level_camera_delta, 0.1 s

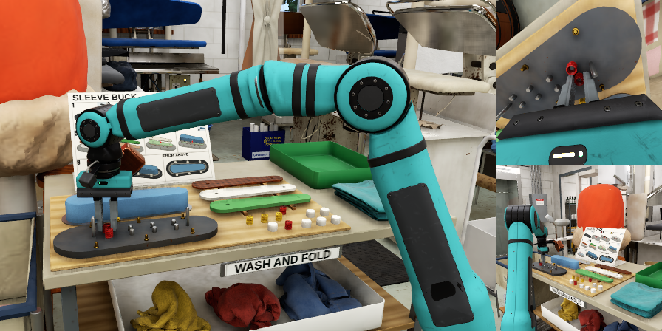R -295 444 979, 0 100 0, -99 0 -12, 17. Base. Camera 490, 1 29 96, 100 -4 0

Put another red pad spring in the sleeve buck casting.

R500500500500500500514 B500500500
